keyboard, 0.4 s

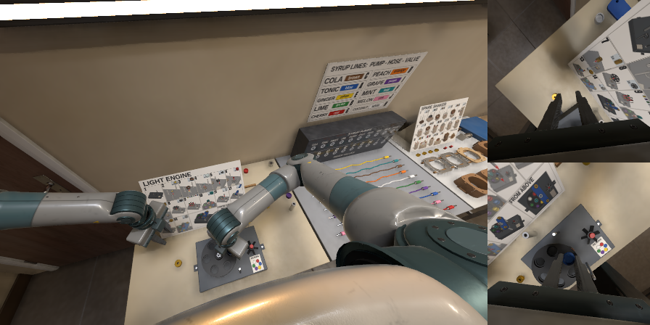R -50 691 147, 0 100 0, 83 0 -56, 28. L -301 663 189, 0 100 0, 24 0 97, 35. Base. Camera 810, 0 76 65, 100 0 0

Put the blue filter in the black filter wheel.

R> f6 s2 x9
